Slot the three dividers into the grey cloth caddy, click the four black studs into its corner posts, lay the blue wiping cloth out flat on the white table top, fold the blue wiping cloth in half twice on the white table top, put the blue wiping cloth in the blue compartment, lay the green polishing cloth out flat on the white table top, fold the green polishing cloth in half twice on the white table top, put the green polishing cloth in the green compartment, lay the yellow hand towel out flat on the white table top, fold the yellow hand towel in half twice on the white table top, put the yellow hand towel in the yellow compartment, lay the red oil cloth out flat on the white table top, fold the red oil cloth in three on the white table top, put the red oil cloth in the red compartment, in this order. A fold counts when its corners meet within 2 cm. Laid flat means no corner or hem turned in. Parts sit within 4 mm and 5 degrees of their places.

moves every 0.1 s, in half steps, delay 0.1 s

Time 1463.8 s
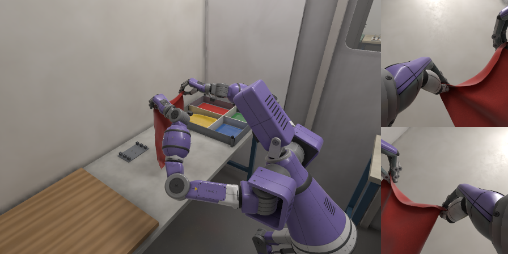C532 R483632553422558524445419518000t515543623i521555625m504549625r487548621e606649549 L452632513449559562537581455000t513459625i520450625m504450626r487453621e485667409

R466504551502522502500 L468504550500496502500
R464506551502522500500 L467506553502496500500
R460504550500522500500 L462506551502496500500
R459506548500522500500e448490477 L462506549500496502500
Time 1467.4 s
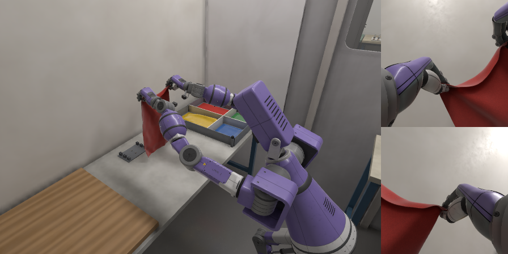C532 R463635581439558553456419538000t516543623i521555625m504549625r487548621e575648535 L432635541444558560539582458000t513459625i520450625m504450626r487453621e498657440

hold
hold
hold
hold
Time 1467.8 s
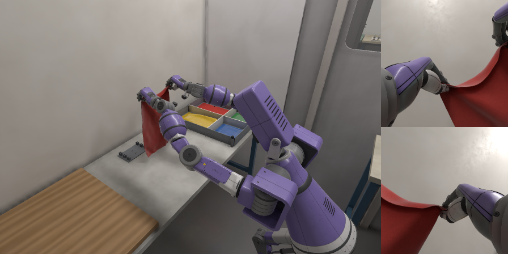C532 R463635581439558553456419538000t516543623i521555625m504549625r487548621e575648535 L432635541444558560539582458000t513459625i520450625m504450626r487453621e498657440

hold
hold
hold
hold
R495502503 L494504501
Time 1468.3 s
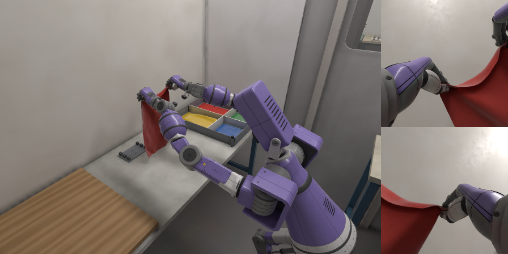C532 R463635581439558553456419538000t516543623i521555625m504549625r487548621e575648535 L432635541444558560539582458000t513459625i520450625m504450626r487453621e498657440

R490506508 L489506505
R487512515 L479510509
R484514520 L476512512
R486520520 L477516509500498498500
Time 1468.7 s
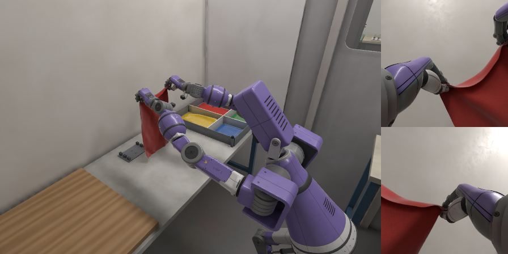C532 R461637584439558553456419538000t516543623i521555625m504549625r487548621e573649534 L429637542444558560539582458000t513459625i520450625m504450626r487453621e500656442

R491526514 L483522506
R501532506498500498500 L494530501498500498500
R508536498 L503538497495500497500
R509538496497502497500 L507540492
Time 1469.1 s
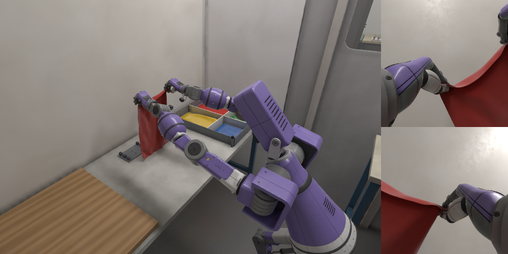C532 R460643586439559553455420539000t516543623i521555625m504549625r487548621e570651533 L427642543445559559541580457000t513459625i520450625m504450626r487453621e503655446

R509536494497500497500 L510538492497500497500
R511538493497498497500 L512538489497500497500
R514538489497498495500 L516536488497500497500
R519536485497496495500 L521538485495500497500e478532464
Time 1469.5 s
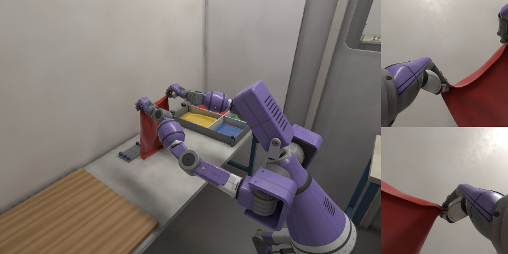C532 R462651585440562551453421540000t516543623i521555625m504549625r487548621e574655537 L429651541446562557543579455000t513459625i520450625m504450626r487453621e497664440

R525534482497494495500 L527536482495502497500
R529532481497494495500 L529534481495502495500
R530532479497494495500 L531532481
R531534481497494497500 L530532479497500497500
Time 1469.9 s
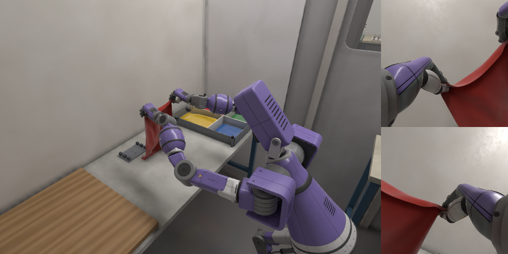C532 R467658580441565548449424540000t516543623i521555625m504549625r487548621e582657542 L435658537448565555544576452000t513459625i520450625m504450626r487453621e493671432

R529534481497494497500 L528534479495500495500
R528534479495492495500 L528536479495500495500
R528532479495492495500 L531534481495500497500
R529532481497494495500 L528534479495500497500
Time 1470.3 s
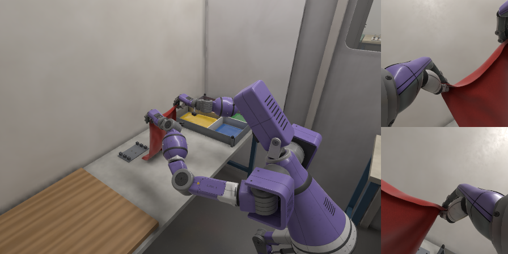C532 R474666576441568543444427539000t516543623i521555625m504549625r487548621e590660546 L441666532450568553547573450000t513459625i520450625m504450626r487453621e491678426

R527530482497494495500 L526532480497500495500
R529534481497494495500 L526534480497500495500
R529534481497494495500 L529534481495500497500e495516477
R529534481497494495500 L527532484495500497500
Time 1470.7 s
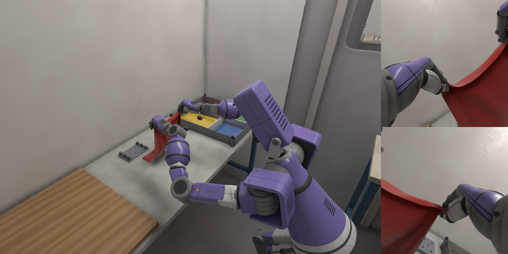C532 R480673572441571539440429538000t516543623i521555625m504549625r487548621e597663549 L448673528452571552549571449000t513459625i520450625m504450626r487453621e490684421

R528536479497494497500 L525530484495500497500
R526534480497494497500 L527534482495500495500
R525532482497494495500 L526536480495500495500
R527532482497492495500 L526534478
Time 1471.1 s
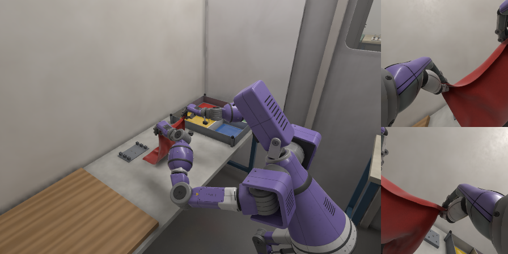C532 R486681567442573535437432537000t516543623i521555625m504549625r487548621e604666551 L454680524453573549550568446000t513459625i520450625m504450626r487453621e489688416

R526530480497492495500 L528532479497500497500
R527532482497494495500 L528534479495500495500
R529534483497494497500 L528532479495500495500
R529534483497494497500 L529532481495500497500e500512480
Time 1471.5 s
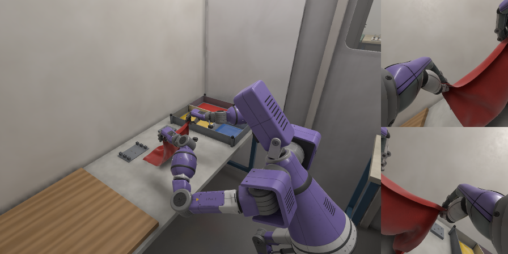C532 R492688563443576531432435535000t516543623i521555625m504549625r487548621e610668552 L460688519455576547552565445000t513459625i520450625m504450626r487453621e489693412

R531532483497494495500 L529534481495500497500
R533534482497494495500e531502501 L526536480495500495500
R531532483497494495500 L524534480
R529530481497496495500 L524532480495502497500
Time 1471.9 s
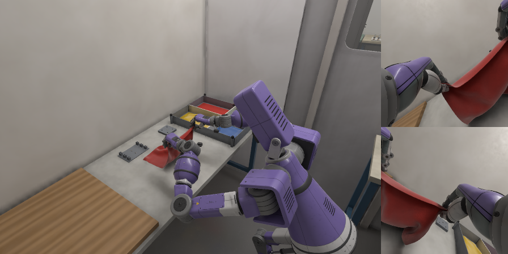C532 R499695559444579527429438533000t516543623i521555625m504549625r487548621e617670552 L466695514458579545554562443000t513459625i520450625m504450626r487453621e490696408

R526530480497498495500 L523528483495500495500
R522528481497500495500 L523526485495500495500
R521528483496500493500 L523526485495500495500
R519526483496500493500 L525526484495500495500
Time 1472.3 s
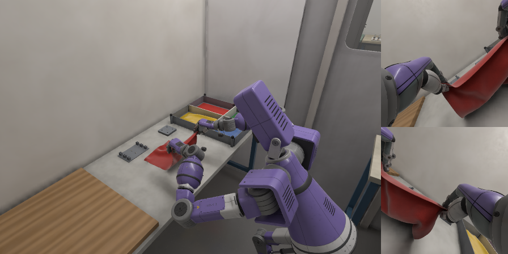C532 R505702554447581524426442534000t516543623i521555625m504549625r487548621e622671552 L471702510460581542555558441000t513459625i520450625m504450626r487453621e491700404

R519526483497502495500 L525524484495500495500
R521528483497502495500 L526528486495500495500e502506491
R523526485497502495500 L526528486495500495500
R523526485496502493500 L523526485495500495500
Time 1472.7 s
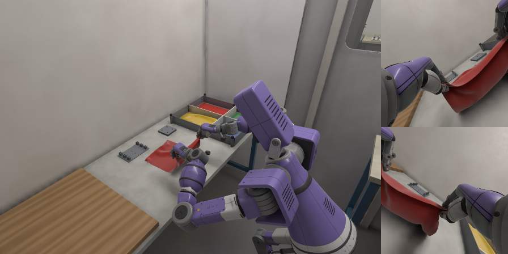C532 R509708551451584523424446536000t516543623i521555625m504549625r487548621e624673552 L477708507463584539558554439000t513459625i520450625m504450626r487453621e492702402

R523528483498500492500 L523524483495500495500
R523526483499500494500 L522524481495500495500
R525524482497502495500 L525524482495500495500
R525522482496502493500 L523526485495500495500
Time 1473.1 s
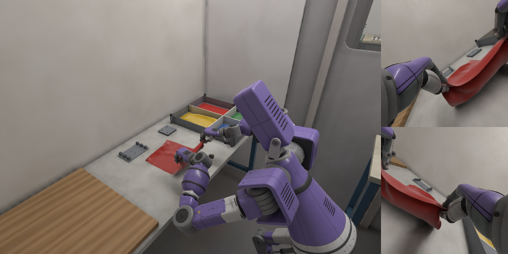C532 R515713547455587522422450537000t516543623i521555625m504549625r487548621e627674552 L482713503466587537559550437000t513459625i520450625m504449626r487453621e493704400

R525526484496502493500 L521526485495500495500
R523528483497500495500e516522497 L523526485495500495500
R523524483497500495500e515530495 L523526485495500495500
R525524484496502493500 L523526483493500497500
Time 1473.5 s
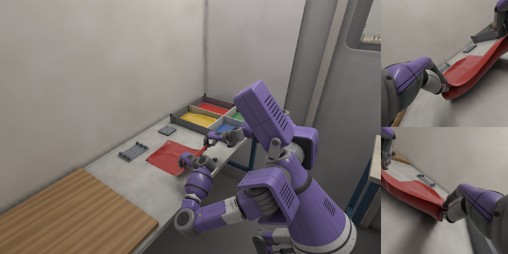C532 R520719543459589520420455539000t516543623i521555625m504549625r487548621e630677551 L487719499469589533561545435000t513459625i520450625m504449626r487453621e494707398

R523522485499502494500e513524495 L525526482493500497500e502504491
R517520486499502496500e514536491 L520520487495500497500
R514518491497500497500e512536491 L512512491497500497500
R507512496
